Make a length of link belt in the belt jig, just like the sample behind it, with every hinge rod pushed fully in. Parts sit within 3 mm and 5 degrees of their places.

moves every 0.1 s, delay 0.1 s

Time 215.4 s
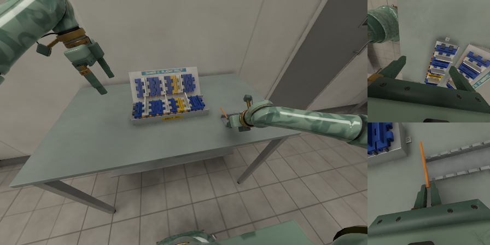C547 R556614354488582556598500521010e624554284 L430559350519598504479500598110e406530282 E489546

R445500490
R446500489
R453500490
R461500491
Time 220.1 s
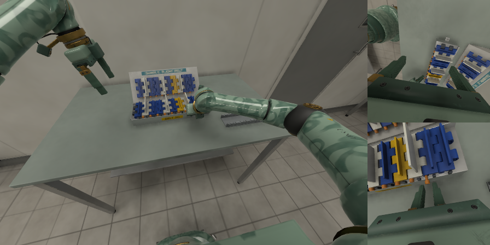C547 R514614372488582555598500521019e586563310 L430559350519598504479500598110e406530282 E489546

R507500506
R501500510e497496503
R498499511
R498499510
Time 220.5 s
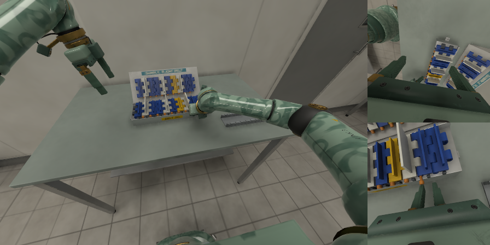C547 R517614374488582555598500521019e588562310 L430559350519598504479500598110e406530282 E489546

R499498507
hold
hold
hold
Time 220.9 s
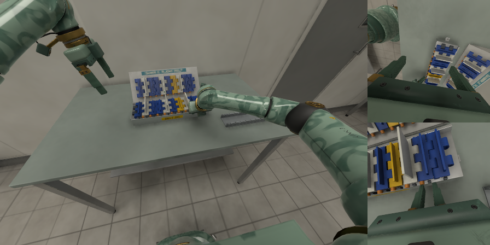C547 R517614377488583555598500522019e586561311 L430559350519598505479500598110e406530282 E489546

R503497491
R508494480
R522494476
R538494479
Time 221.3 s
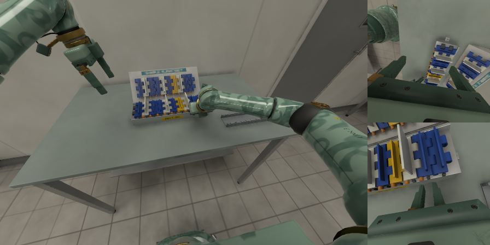C547 R518613372488582555598500521019e590561309 L430559350519598504479500598110e406530281 E489546

R551495487
R557497495
R559498498
R559498499e536487470
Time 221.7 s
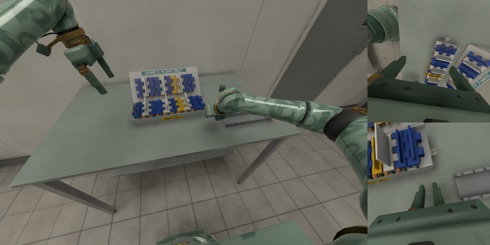C547 R539611367488582556598500521019e607558300 L430559350519598504479500598110e406530282 E489546

R560498499e533485469
R558497498
R559498498
R559498499
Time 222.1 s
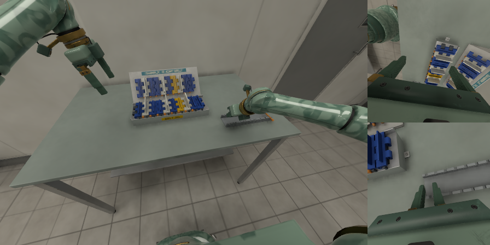C547 R565611367487582555598501521019e622553287 L430559351519598504479500598110e406530282 E489546

R559498499500501499500
R559497499
R558497499
R558498499
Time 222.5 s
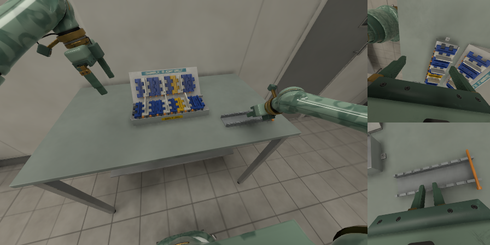C547 R591610367488583555598500521019e631548275 L430559351519598504479500598110e406530282 E489546

R558498498
R553498498
R540505499
R524512499
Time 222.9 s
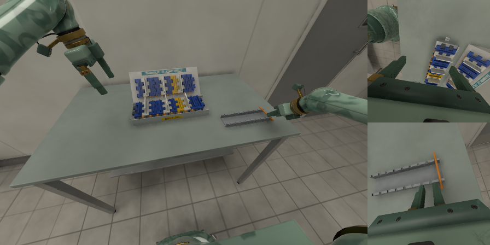C547 R615609367488583555598501521019e634545267 L430559351519598504479500598110e406530282 E489546

R510509500
hold
hold
hold
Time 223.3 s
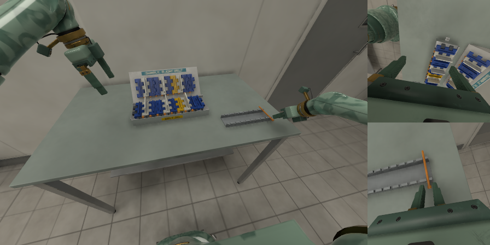C547 R622612367488583555598501521019e634546267 L430559350519598504479500598110e406530282 E489546

R499506500
R499512500501500500500
R499514500
R500514499
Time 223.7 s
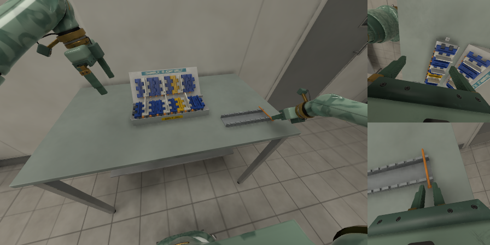C547 R621615367488582555598500521019e634547268 L430559351519598504479500598110e406530282 E489546

R500513499
R499511500
R500506499
R500501499
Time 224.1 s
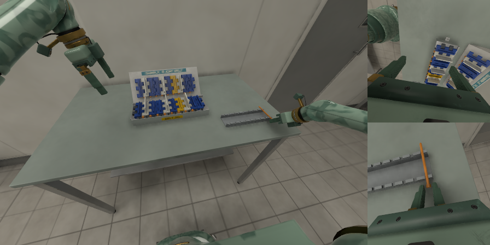C547 R621621367488582556598500521019e633548269 L430559351519598504479500598110e406530282 E489546

hold
hold
R500499500500500500481
hold
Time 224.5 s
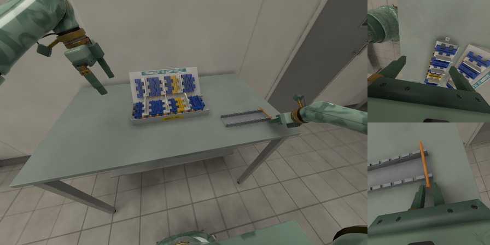C547 R621621367488582556598500521019e633549269 L430559351519598504479500598110e406530282 E489546

hold
hold
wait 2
R500489499
R496480499
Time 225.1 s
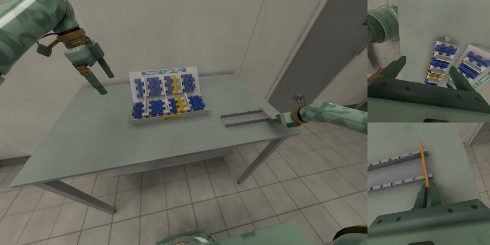C547 R621621367488582555598500521010e633549269 L430559351519598504479500598110e406530282 E489546

R479482495
R460488492
R447494490
R441498489
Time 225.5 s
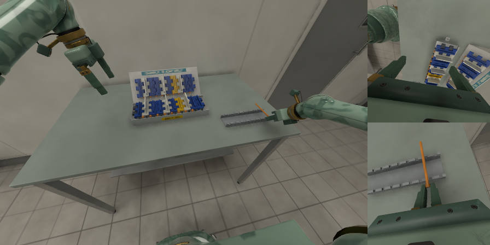C547 R609614364489582556598500521010e634546267 L430559351519598504479500598110e406530282 E489546

R440500488
R439501488e492505518
R440500489e490507521
R440500489
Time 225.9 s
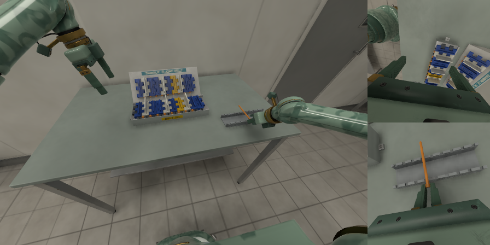C547 R583614359489582556598499521010e632548272 L430559350519598504479500598110e406530282 E489546

R440501488
R439500488
R440500488499500501500
R441501488
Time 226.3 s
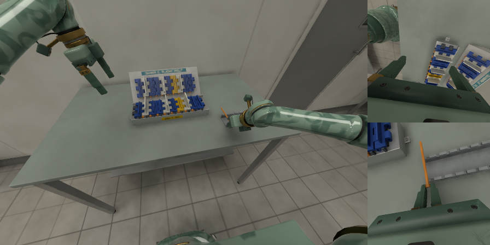C547 R556614354489582556598500521010e624554284 L430559350519598504479500598110e406530282 E489546

R446500489e469512531
R453500490e470509527
R464500492
R474500494
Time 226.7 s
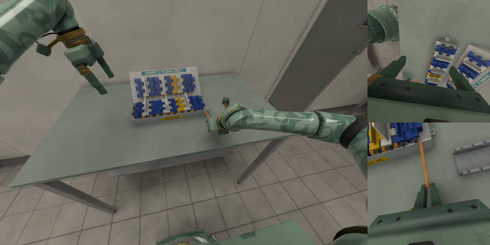C547 R534615349488582556598500521010e611560297 L430559350519598504479500598110e406530282 E489546

R487500497
R496499498
R500499499
hold
hold
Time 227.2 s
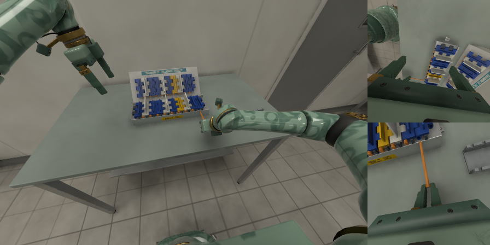C547 R529614348488582556598500521010e605562301 L430559350519598504479500598110e406530282 E489546

R500500503501500500500
R499500506
R498499507
R498499508
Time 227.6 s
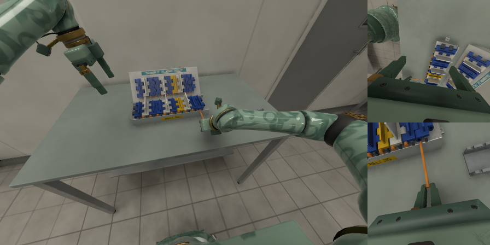C547 R529615350488582556598500521010e605562301 L430559350519598504479500598110e406530282 E489546

R498499509
R498499511
R498499513
R497500515
